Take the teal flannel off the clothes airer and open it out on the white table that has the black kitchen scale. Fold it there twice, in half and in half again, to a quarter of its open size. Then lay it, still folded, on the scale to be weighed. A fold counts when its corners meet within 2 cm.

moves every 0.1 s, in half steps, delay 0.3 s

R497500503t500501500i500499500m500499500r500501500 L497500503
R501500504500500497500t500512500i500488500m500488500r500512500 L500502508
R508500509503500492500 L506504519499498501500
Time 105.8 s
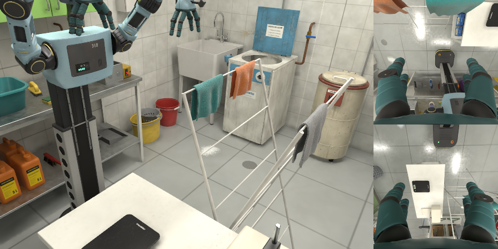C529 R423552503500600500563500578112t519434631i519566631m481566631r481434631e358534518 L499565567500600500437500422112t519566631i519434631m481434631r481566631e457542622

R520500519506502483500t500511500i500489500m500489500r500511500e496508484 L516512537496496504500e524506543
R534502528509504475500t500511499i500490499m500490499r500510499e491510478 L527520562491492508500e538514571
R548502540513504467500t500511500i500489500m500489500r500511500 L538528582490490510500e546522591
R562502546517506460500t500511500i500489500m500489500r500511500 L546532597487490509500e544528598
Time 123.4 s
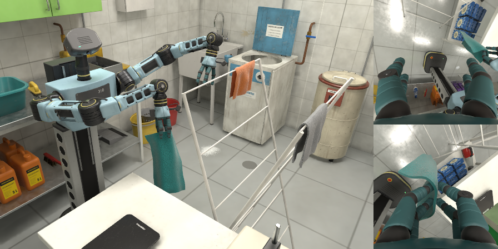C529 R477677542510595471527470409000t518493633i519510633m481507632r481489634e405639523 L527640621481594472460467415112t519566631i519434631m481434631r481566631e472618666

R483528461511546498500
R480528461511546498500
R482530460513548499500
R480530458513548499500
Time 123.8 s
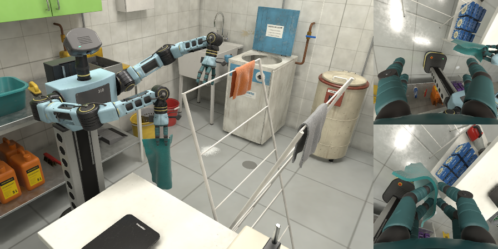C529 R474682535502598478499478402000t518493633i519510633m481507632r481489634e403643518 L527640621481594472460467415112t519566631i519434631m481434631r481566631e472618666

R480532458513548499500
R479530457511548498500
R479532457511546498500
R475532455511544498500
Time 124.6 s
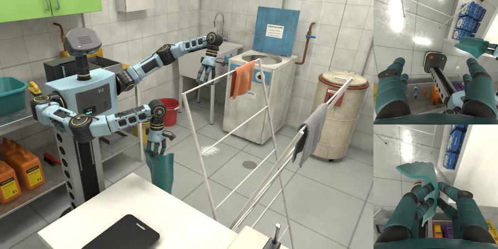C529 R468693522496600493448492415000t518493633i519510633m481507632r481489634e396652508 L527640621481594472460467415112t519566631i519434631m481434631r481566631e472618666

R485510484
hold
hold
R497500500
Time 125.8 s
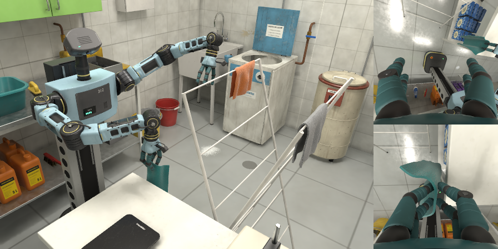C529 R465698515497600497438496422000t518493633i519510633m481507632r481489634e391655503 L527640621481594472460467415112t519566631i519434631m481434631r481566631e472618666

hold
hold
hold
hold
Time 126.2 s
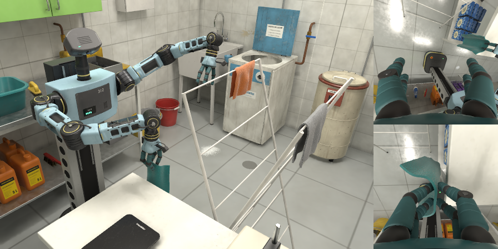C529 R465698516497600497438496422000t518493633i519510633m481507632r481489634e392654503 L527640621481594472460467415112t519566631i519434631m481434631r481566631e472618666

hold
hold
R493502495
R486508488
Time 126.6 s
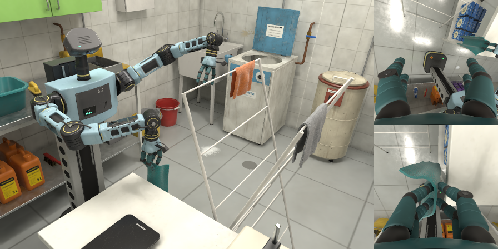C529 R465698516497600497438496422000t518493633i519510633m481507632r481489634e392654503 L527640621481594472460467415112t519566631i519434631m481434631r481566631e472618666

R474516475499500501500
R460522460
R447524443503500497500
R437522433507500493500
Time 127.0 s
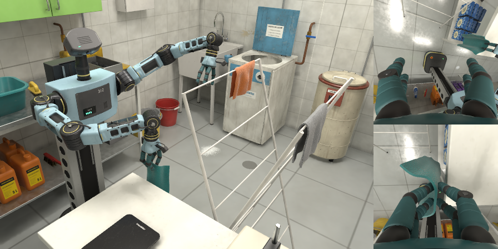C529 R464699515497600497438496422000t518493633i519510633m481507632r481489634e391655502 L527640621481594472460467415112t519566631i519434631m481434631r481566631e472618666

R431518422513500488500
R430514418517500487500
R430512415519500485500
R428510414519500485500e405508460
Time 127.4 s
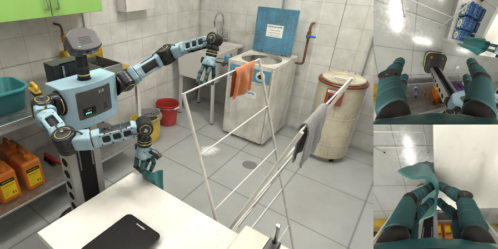C529 R457703507498600498438497422000t518493633i519510633m481507632r481489634e383658496 L527640621481594472460467415112t519566631i519434631m481434631r481566631e472618666

R427508412516500488500
R424506409513502491500
R426504411
R427504412
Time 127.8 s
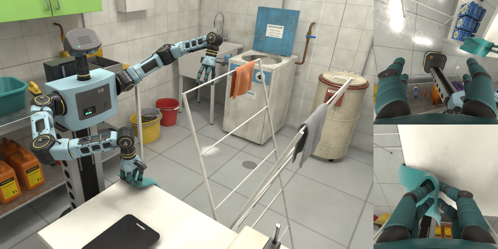C529 R446705494507599508438510422000t518493633i519510633m481507632r481489634e367662487 L527640621481594472460467415112t519566631i519434631m481434631r481566631e472618666

R431502417
R435502421
R439502428
R444502434
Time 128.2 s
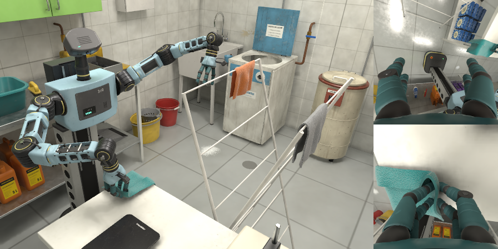C529 R434706479511598514438518423000t518493633i519510633m481507632r481489634e353662483 L527640621481594472460467415112t519566631i519434631m481434631r481566631e472618666

R451502444
R459504453
R470504468
R481502479
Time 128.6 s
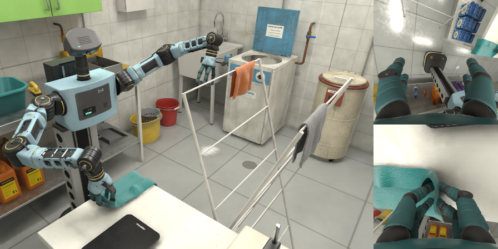C529 R424706466511598514438518423000t518493633i519510633m481507632r481489634e346661482 L527640621481594472460467415112t519566631i519434631m481434631r481566631e472618666

R489500488
hold
hold
hold
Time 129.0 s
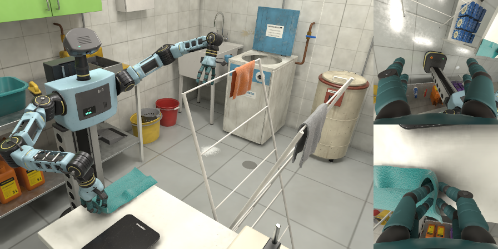C529 R419707460511598514438518423000t518493633i519510633m481507632r481489634e343661482 L527640621481594472460467415112t519566631i519434631m481434631r481566631e472618666

R499500501
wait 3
R499500501
hold
hold
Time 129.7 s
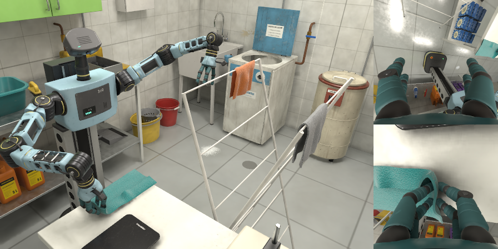C529 R419707459511599513438517423000t518493633i519510633m481507632r481489634e343660482 L527640621481594472460467415112t519566631i519434631m481434631r481566631e472618666

hold
R497500500
R496500498499500501500t501508494i500487493m500490494r500514492
R494500497t501493497i500503497m500506498r500498496
R493500495497500503500t501484498i500514499m500517499r500487498
R492500494497500503500t500483499i500517500m500519500r500485499
R492498494497500503500t500487500r500487500
R493498493496500501500t500495500i500507500m500507500r500494500
R493498493494500503500i500502500m500502500
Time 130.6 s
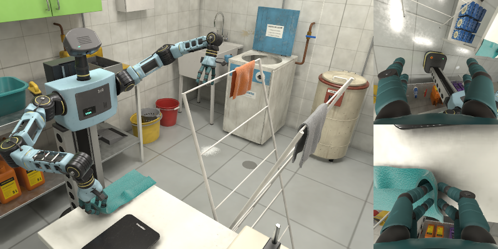C529 R418707459510599513438516423009t519487631i519512631m481511630r481487631e343660482 L527640621481594472460467415112t519566631i519434631m481434631r481566631e472618666

R493498493
R492496494496500504500
R490494493
R489490491496500504500
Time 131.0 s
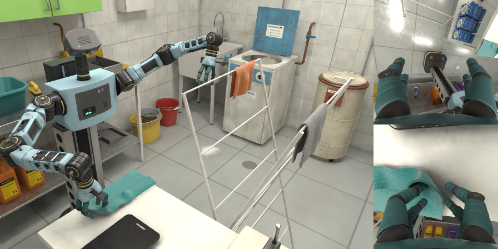C529 R417707457509599511438514423034t519475631i519525631m481525631r481475631e342660482 L527640621481594472460467415112t519566631i519434631m481434631r481566631e472618666

R486484488494498505500
R486474488491496505500
R489464488490494507500
R493458495490488507500e509478497
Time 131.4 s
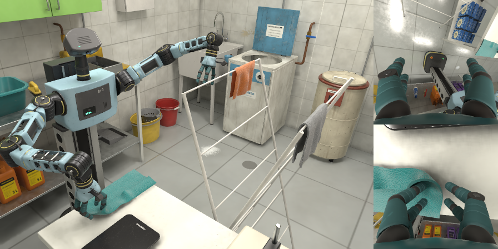C529 R416706456506599508438510423034t519475631i519525631m481525631r481475631e342659482 L527640621481594472460467415112t519566631i519434631m481434631r481566631e472618666

R499456501491482505500t500505500i500494500m500495500r500506500
R505462512494472505500
R511470520496466504500t500505500i500494500m500495500r500506500
R515482525497460503500t500505500i500494500m500495500r500506500
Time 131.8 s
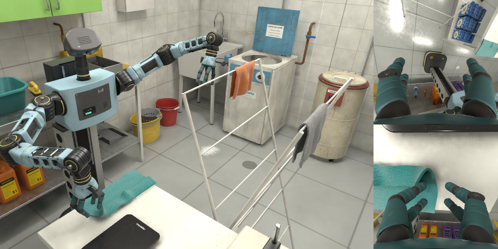C529 R414701454503600504440505420034t519475631i519525631m481525631r481475631e343657482 L527640621481594472460467415112t519566631i519434631m481434631r481566631e472618666

R517492528499458501500t500504500m500495500
R519500532500454500500t500503499i500495498m500496499r500505498
R520502533500452500500t500506498i500490496m500491497r500510496
R518502535500452500500t500501500i500499500m500499500r500501500
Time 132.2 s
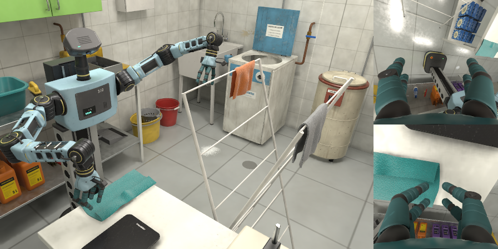C529 R416696456500600500455500411022t519481631i519519631m481520631r481481631e345655482 L527640621481594472460467415112t519566631i519434631m481434631r481566631e472618666

R520502533500454500500i500502501r500498501
R520502533500454500500
R520502533500454500500
R520502533500452500500
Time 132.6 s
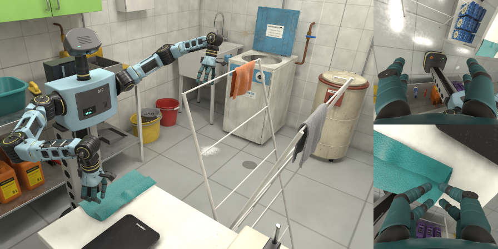C529 R419696461500600500480500402009t519486630i519512629m481513629r481488629e347656482 L527640621481594472460467415112t519566631i519434631m481434631r481566631e472618666

R521502535501452499500
R521504535501452499500e515496502
R520504533501454499500
R519502532500454500500
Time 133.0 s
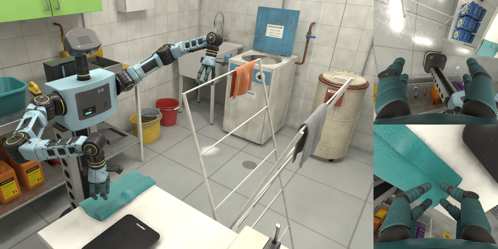C529 R423697467499600500507500400015t519484631i519515631m481516631r481485631e349656482 L527640621481594472460467415112t519566631i519434631m481434631r481566631e472618666

R520502533500454500500
R520502533500452500500
R520502533500454500500
R520502533501454499500
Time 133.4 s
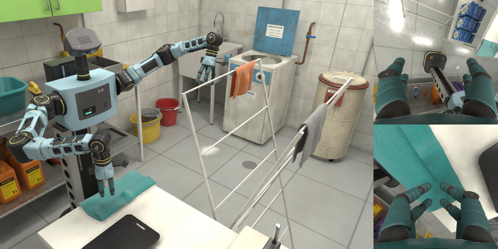C529 R427697472500600500534500406015t519484631i519516631m481516631r481484631e352656482 L527640621481594472460467415112t519566631i519434631m481434631r481566631e472618666

R519502532501454499500
R517502530501456499500
R515502527500462500500
R511502520500472500500
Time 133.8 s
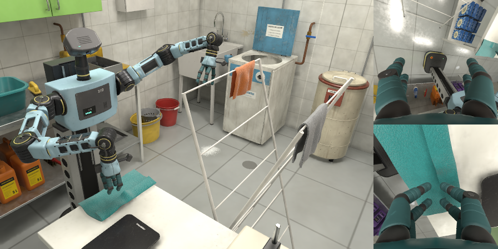C529 R431698478500600500560500420015t519484631i519516631m481516631r481484631e356656483 L527640621481594472460467415112t519566631i519434631m481434631r481566631e472618666

R506502516500480500500
R503500509
hold
hold
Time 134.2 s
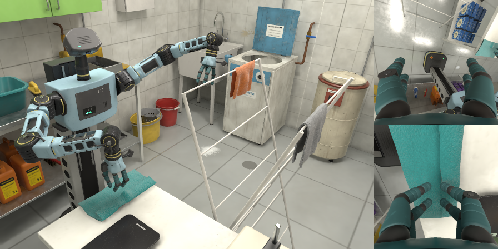C529 R433698482500600500575500433015t519484631i519516631m481516631r481484631e358656484 L527640621481594472460467415112t519566631i519434631m481434631r481566631e472618666

hold
hold
hold
R496498498
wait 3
R497500500497504497500t500493500i500507500m500506500r500493500
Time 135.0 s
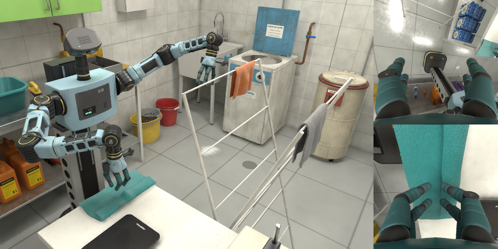C529 R434698483500600500578500437015t519484631i519516631m481516631r481484631e359657484 L527640621481594472460467415112t519566631i519434631m481434631r481566631e472618666

R497502500493510495500t500489500i500510500m500510500r500489500
R496502498488518492500t500491500
R493504498482526489500i500506500
R492504497479532486500r500498500
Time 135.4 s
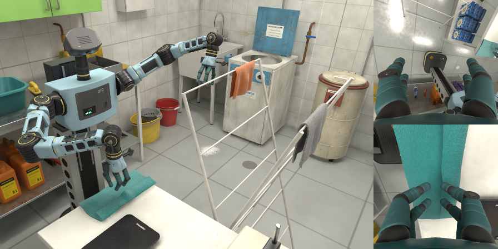C529 R434698483501600499576499436025t519479631i519520631m481520631r481480631e358657484 L527640621481594472460467415112t519566631i519434631m481434631r481566631e472618666

R492506497477536484500
R492506497477536484500
R492506497475536485500
R492506497475536485500e490500498
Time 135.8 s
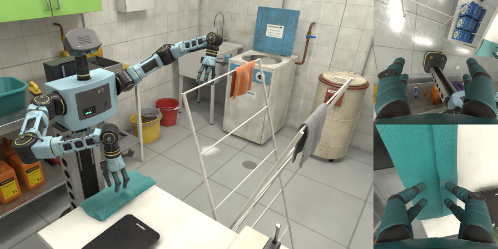C529 R433699482505599489566488426035t519474631i519526631m481525631r481474631e355657483 L527640621481594472460467415112t519566631i519434631m481434631r481566631e472618666

R493508495475538485500e493498498
R493506495477538484500
R493508495478536485500
R493510498479532486500
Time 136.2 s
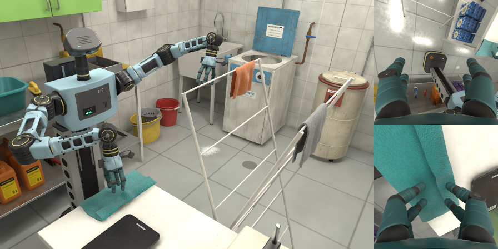C529 R433700481511595471545470416036t519474631i519526631m481526631r481474631e352658483 L527640621481594472460467415112t519566631i519434631m481434631r481566631e472618666

R493516498482528489500
R496522498488518492500
R496526498493510495500
R497524500
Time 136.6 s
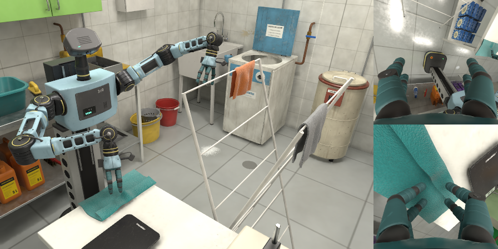C529 R432702480511591459527458414036t519474631i519526631m481526631r481474631e352658483 L527640621481594472460467415112t519566631i519434631m481434631r481566631e472618666

R497518500499502499500
R497510500
hold
hold
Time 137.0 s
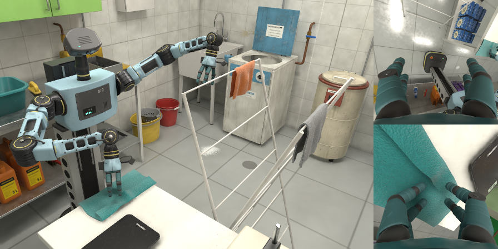C529 R432706480511588455521453414036t519474631i519526631m481526631r481474631e352660483 L527640621481594472460467415112t519566631i519434631m481434631r481566631e472618666

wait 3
R499502499
hold
hold
Rr500499501
hold
Rt500499500
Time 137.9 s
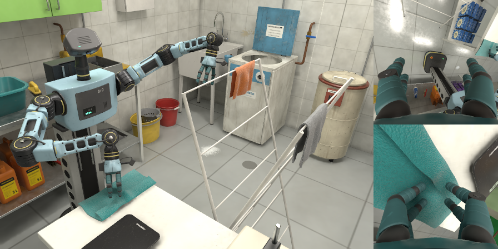C529 R432707480511588454520453414036t519474631i519526631m481526631r481475631e352661483 L527640621481594472460467415112t519566631i519434631m481434631r481566631e472618666

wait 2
R499500499t500499501r500498500
R500498497
R505496493
R512496489
R521496481
R526498478
R523498478
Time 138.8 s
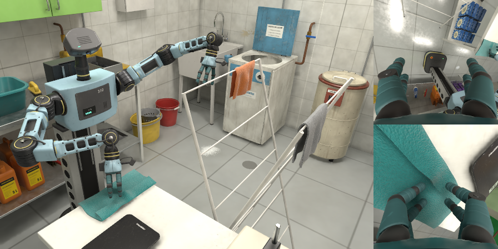C529 R433706479511588454520453414037t519473632i519526631m481526631r481473631e353661483 L527640621481594472460467415112t519566631i519434631m481434631r481566631e472618666

R518500484t500506499i500495500m500496500r500505500
hold
Rt500506499m500496500r500505500
Rt500505500i500495500m500496500r500505500
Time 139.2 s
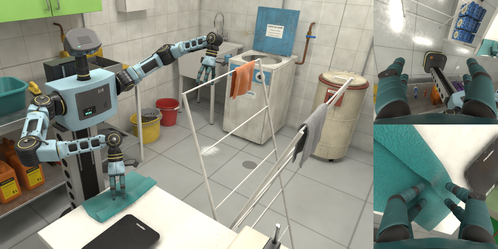C529 R436706476510588454520453414037t519473632i519526631m481526631r481473631e356661484 L527640621481594472460467415112t519566631i519434631m481434631r481566631e472618666

R497498503t500504500i500495500m500496500r500505500
R496500504t500504500i500495500m500496500r500505500
R495500507t500505500i500495500m500496500r500505500
R495502507i500495500m500496500r500505500
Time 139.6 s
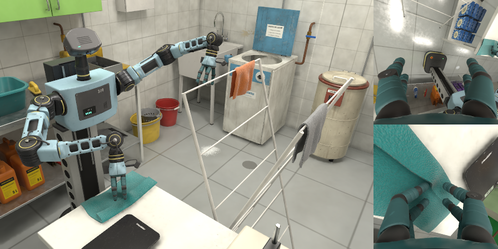C529 R437706475511588454520453414023t519481631i519520631m481521631r481479631e357661484 L527640621481594472460467415112t519566631i519434631m481434631r481566631e472618666

R495502507t500504500i500495500m500496500r500505500
R495502507t500505500i500495500m500496500r500505500
R495502507i500495500m500496500r500505500
R495502507t500505500i500495500m500496500r500505500
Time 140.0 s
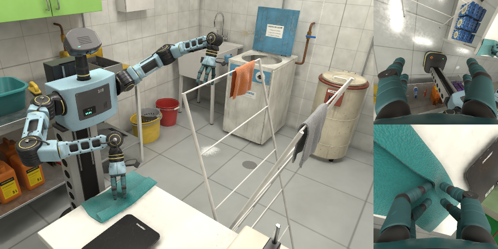C529 R437707476511588454520453414011t519486631i519514631m481516631r481486631e356661484 L527640621481594472460467415112t519566631i519434631m481434631r481566631e472618666

R495502507t500505500i500495500m500496500r500505500
R497500508t500505500i500495500m500496500r500505500
R497500508t500506500i500494500m500496501r500505500
Rt500507499i500493499m500501500r500505500
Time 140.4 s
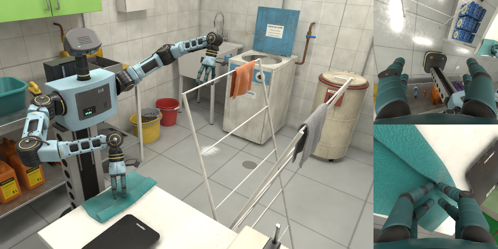C529 R437707477511588454520453414002t519491631i519510631m481512631r481490631e356661484 L527640621481594472460467415112t519566631i519434631m481434631r481566631e472618666

R496500504t500502499i500497499r500505500
R497500503t500506498i500492497m500496499r500503499
Rt500510495i500486493m500489496r500508495
Rt500514494i500480490m500483493r500513492
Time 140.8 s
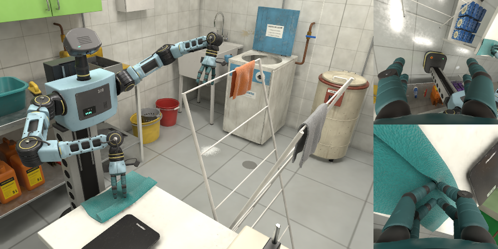C529 R437707479511588454520453414001t518493633i519510633m481511631r481496632e357662484 L527640621481594472460467415112t519566631i519434631m481434631r481566631e472618666

Rt500514493i500478489m500482492r500516491
hold
R497498500
hold
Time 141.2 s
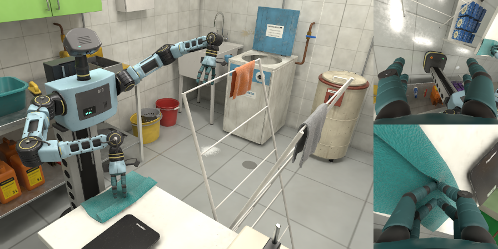C529 R437707479511588454520453414000t518495632i519509633m481508631r481497631e357662484 L527640621481594472460467415112t519566631i519434631m481434631r481566631e472618666

hold
R496490501
R496482501501502499500i500481490m500484492r500515492
R497474503504508499500t500503497i500489494m500492495r500507495
R498472504509516497500t500489500i500505498m500506499r500491499
R503478503514526498500t500484500i500516499m500516500r500481500
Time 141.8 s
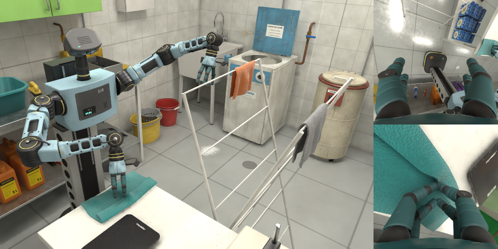C529 R436707479511588454520453414000t518497631i519507632m481507631r481497631e357662484 L527640621481594472460467415112t519566631i519434631m481434631r481566631e472618666

R506486503519534496500t500484501i500518500m500516501r500481501
R507494502520540495500t500488500
R507498502521542494500t500493500
R507500502521542494500m500503500r500497500e522500507
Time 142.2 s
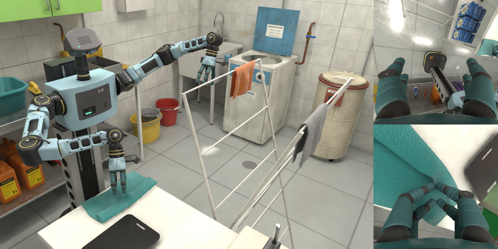C529 R437702479508590458511457410013t518485631i519514631m481515630r481486630e359661484 L527640621481594472460467415112t519566631i519434631m481434631r481566631e472618666

R507500502524542494500
R508500500524542494500
R508500500523544492500
R508500500521544494500
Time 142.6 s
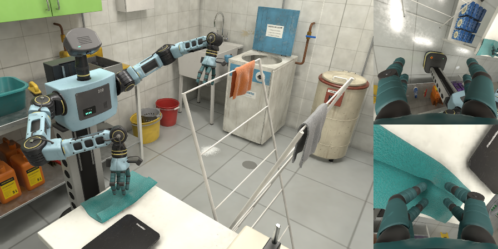C529 R438702480502594467490468406032t518476631i519524631m481524631r481476631e362661485 L527640621481594472460467415112t519566631i519434631m481434631r481566631e472618666

R507500502521544494500
R507498502521542494500
R507500502521542494500
R506504500521538494500
